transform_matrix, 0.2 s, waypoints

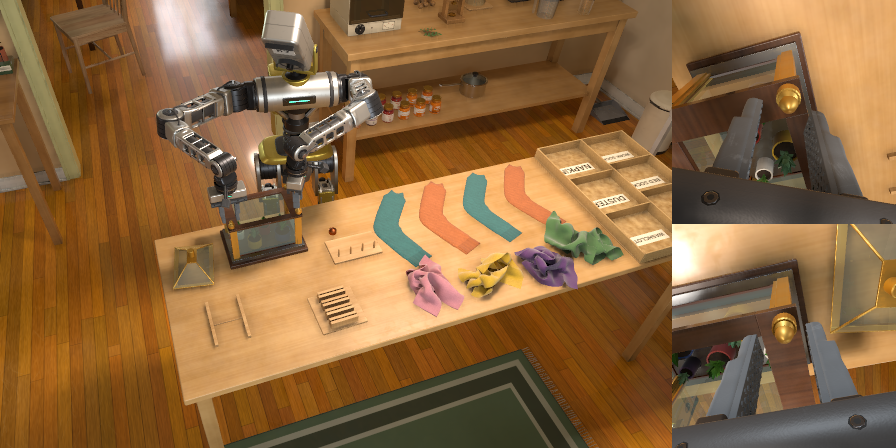R 502 -283 218, 0 -1 -100, 16 -99 1, 33. L 464 -62 223, -1 0 -100, 94 -34 -1, 33. Base. Camera 1832 -247 1449, -70 16 -69, 20 98 3
right matrix: 0.987 0.161 0.001 0.502 0.161 -0.987 -0.006 -0.283 0.000 0.006 -1.000 0.218; gripper: 0.033
left matrix: 0.339 0.941 -0.010 0.464 0.941 -0.339 0.000 -0.062 -0.003 -0.009 -1.000 0.223; gripper: 0.033
base: 0.000 0.000 0.000

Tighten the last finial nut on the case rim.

right matrix: 0.988 0.156 0.002 0.502 0.156 -0.988 -0.006 -0.283 0.001 0.007 -1.000 0.218
left matrix: 0.103 0.995 -0.009 0.468 0.995 -0.103 0.000 -0.061 -0.001 -0.009 -1.000 0.218
